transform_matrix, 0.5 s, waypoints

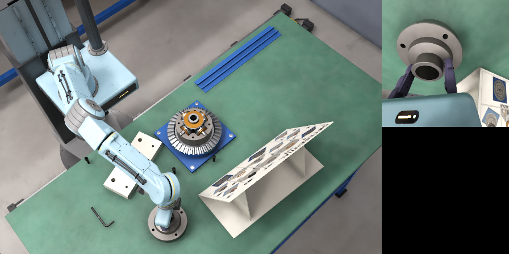R 735 -69 56, 0 0 -100, -59 81 0, 59. Base. Camera 1176 -290 1453, -39 30 -87, 66 75 -4
matrix: -0.806 -0.592 0.002 0.735 -0.592 0.806 -0.002 -0.069 0.000 -0.003 -1.000 0.056; gripper: 0.059
base: 0.000 0.000 0.000

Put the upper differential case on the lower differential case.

matrix: -0.804 -0.595 0.002 0.737 -0.595 0.804 0.000 -0.071 -0.002 -0.001 -1.000 0.056; gripper: 0.042
base: 0.000 -0.001 0.000
